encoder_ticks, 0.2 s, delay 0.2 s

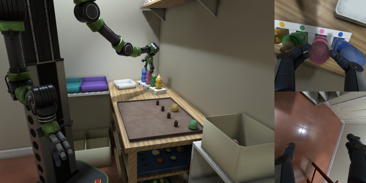R joints 14 -11 117 0 -103 0, 471 -319 907, 66 -17 -73, 71 -18 68, 126, tips 0 -75 146, 12 74 147, -12 74 147. L joints 77 45 49 -38 -85 -102, 157 871 957, 1 -1 -100, -90 43 -1, 44, tips 0 30 145, 12 -31 146, -12 -31 147. Torso joints 696. Base. Camera 994 -642 1350, -51 80 -32, 84 54 0
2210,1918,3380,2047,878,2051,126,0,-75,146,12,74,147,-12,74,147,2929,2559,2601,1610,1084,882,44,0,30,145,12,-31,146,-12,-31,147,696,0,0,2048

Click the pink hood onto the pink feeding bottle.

2211,1918,3380,2047,879,2050,126,0,-75,146,12,74,147,-12,74,147,2928,2556,2613,1612,1077,876,29,0,15,141,12,-18,144,-12,-17,144,696,0,0,2048
